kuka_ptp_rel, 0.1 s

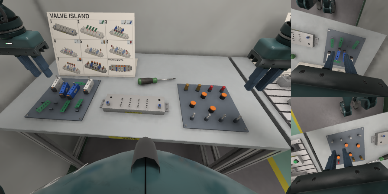R joints 138 68 -121 119 -69 95 -129, 363 -306 192, 0 0 -100, 7 100 0, 20. L joints 119 64 -106 102 -75 97 -146, 434 334 183, 0 0 -100, 6 100 0, 29. Torso joints 358. Base. Head 0 48. Camera 108 0 428, 67 0 -74, 0 -100 0

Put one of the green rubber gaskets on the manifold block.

L: PTP_REL {A1 -1.67, A2 0.52, A3 -1.78, A4 0.84, A5 -1.60, A6 -3.05, A7 -0.04}
